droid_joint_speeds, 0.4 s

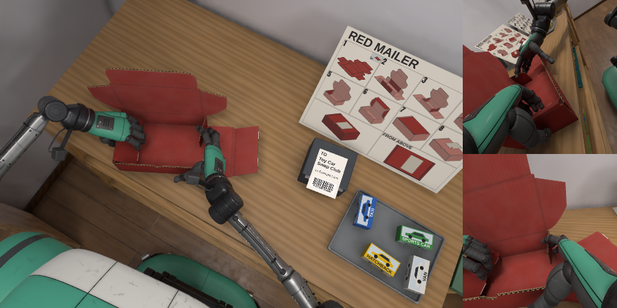R joints 41 22 -67 105 10 -43 95, 455 156 48, 1 77 -64, 100 3 5, 96, tips 15 -28 114, 29 121 115, 1 128 112, -13 117 116, -28 114 95. L joints -5 58 10 109 96 -71 -60, 408 315 42, 5 -11 -99, -41 91 -12, 39, tips 14 -17 124, 21 -70 125, 4 -72 125, -13 -69 122, -27 -72 109. Torso joints 225. Base. Camera 200 -77 960, 31 13 -94, 43 -90 2

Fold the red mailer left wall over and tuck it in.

[0.00, 0.00, 0.00, 0.00, 0.00, 0.00, 0.00, 0.00, 0.000, 0.000, 0.000, 0.000, 0.000, 0.000, 0.000, 0.000, 0.000, 0.000, 0.000, 0.000, 0.000, 0.000, 0.000, 0.01, 0.00, -0.01, 0.00, 0.00, 0.00, 0.00, 0.76, 0.000, 0.005, 0.003, 0.000, -0.003, 0.000, 0.000, 0.003, -0.001, 0.000, 0.000, 0.000, 0.000, 0.002, 0.000, 0.000, 0.000, 0.000, 0.000]
